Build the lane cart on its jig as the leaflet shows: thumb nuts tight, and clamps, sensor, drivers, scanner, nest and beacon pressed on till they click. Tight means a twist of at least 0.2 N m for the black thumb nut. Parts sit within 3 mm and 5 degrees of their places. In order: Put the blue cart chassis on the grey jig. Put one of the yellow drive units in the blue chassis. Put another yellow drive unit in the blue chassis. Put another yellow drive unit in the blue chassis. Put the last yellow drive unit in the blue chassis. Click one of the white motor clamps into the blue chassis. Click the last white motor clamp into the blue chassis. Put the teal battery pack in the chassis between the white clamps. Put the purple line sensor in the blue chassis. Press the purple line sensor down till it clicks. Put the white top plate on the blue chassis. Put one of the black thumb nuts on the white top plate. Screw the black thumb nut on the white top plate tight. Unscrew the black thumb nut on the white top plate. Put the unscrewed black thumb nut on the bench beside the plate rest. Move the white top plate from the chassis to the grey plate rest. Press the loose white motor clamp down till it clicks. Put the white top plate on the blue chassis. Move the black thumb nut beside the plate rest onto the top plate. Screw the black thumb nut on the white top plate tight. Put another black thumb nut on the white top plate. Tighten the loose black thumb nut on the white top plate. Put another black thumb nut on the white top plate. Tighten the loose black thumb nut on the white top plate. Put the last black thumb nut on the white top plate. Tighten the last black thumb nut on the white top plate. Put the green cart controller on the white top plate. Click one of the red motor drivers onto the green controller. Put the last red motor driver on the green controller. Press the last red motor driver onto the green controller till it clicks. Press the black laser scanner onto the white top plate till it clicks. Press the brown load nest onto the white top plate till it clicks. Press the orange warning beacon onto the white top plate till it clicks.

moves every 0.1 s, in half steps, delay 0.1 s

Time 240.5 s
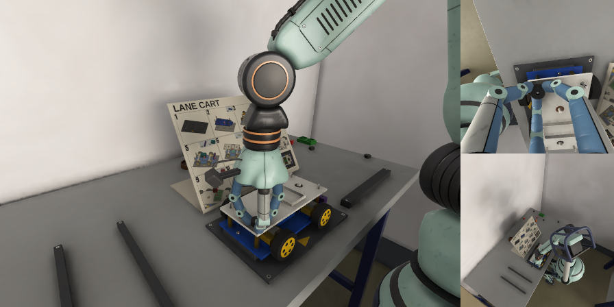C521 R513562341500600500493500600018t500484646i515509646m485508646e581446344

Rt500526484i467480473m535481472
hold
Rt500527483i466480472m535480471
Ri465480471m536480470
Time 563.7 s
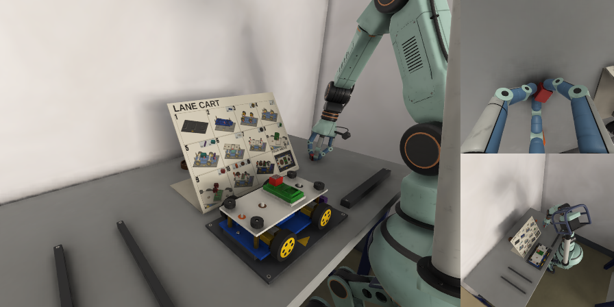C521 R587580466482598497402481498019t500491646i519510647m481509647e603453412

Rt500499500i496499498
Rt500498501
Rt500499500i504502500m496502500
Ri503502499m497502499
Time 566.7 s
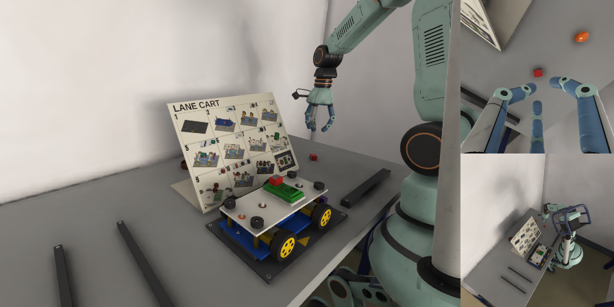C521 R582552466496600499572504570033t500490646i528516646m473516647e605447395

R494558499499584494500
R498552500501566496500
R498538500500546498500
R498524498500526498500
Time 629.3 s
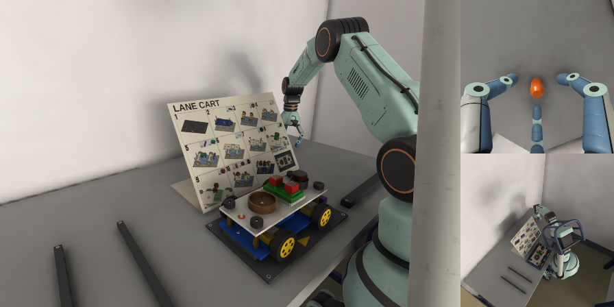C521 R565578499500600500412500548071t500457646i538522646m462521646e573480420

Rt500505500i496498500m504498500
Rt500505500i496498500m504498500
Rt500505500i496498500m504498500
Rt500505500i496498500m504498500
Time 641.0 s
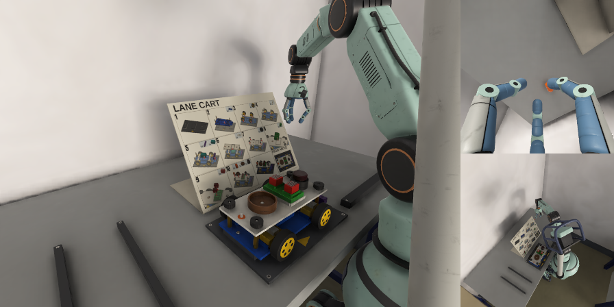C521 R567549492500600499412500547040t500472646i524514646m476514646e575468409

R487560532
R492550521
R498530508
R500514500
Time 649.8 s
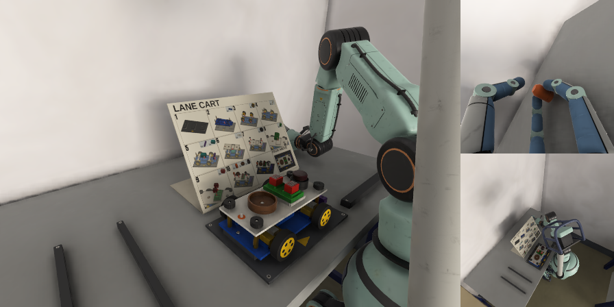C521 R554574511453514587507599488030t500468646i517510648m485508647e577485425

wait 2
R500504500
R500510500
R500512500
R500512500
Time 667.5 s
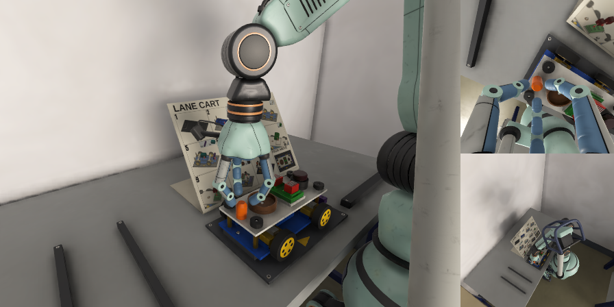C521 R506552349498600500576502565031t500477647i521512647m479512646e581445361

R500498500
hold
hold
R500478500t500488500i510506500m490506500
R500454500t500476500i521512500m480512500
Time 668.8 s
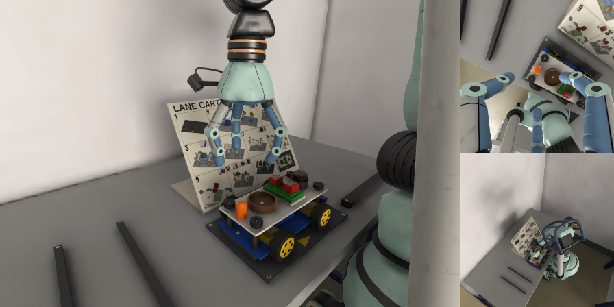C521 R506530349497600500576502565083t500450647i543525647m457525647e590444362

hold
hold
hold
hold
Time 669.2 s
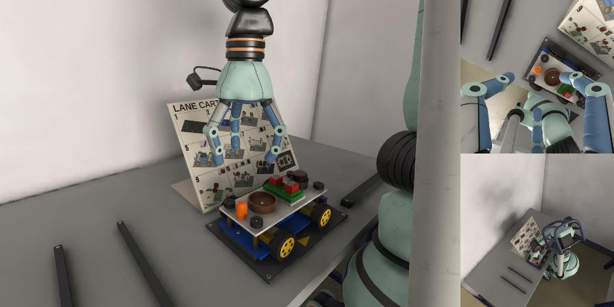C521 R506530349498600500576502565084t500450647i543525647m457525647e589444362

hold
hold
hold
hold
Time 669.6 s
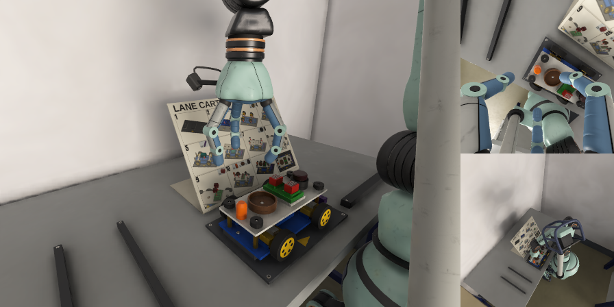C521 R506530349498600500576502565084t500450647i543525647m457525647e589444362

done
